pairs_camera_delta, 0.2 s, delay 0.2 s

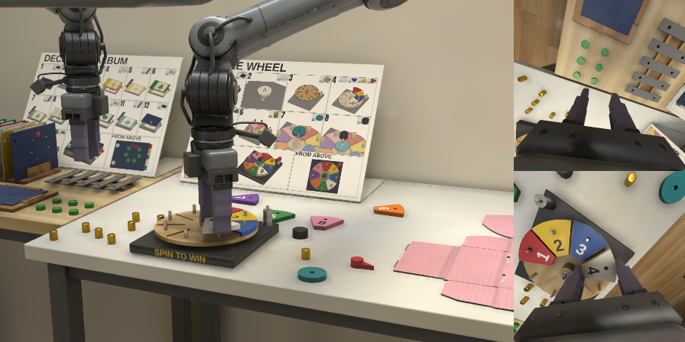R -67 79 1163, 1 97 24, 37 22 -90, 57. L -338 -36 1427, 1 97 25, 23 -24 94, 38. Base. Camera 421, -1 -97 -24

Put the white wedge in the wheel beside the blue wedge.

R: position x=+1 y=+10 z=+1 grip=-10 | L: rotation rx=+0.1 ry=+0.1 rz=+0.1 | base forward=+0 left=+0 turn_left=+0.0
